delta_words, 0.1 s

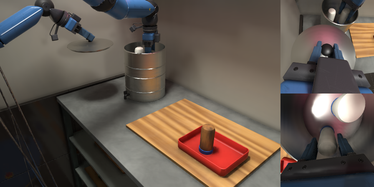R 38 404 1177, 0 100 0, 27 0 96, 56. L -236 291 1152, 70 64 32, 41 0 -91, 33. Base. Camera 614, -1 45 89, 100 2 0

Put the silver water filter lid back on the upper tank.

R up 1 ccw 27 L up 1 tipaway 0 close 32 B500500500
